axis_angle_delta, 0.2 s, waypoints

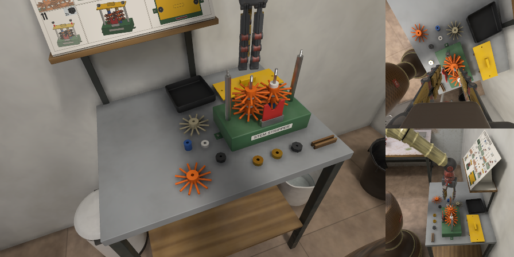R 601 46 262, 1 0 -100, 96 -28 1, 47. Base. Camera 125 263 545, 70 -9 -71, -24 -97 -11

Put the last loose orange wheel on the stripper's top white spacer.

position: -2.7 4.4 -0.3; rotation: 0.01 0.05 1.00 3.2
base: 0.0 0.0 0.0
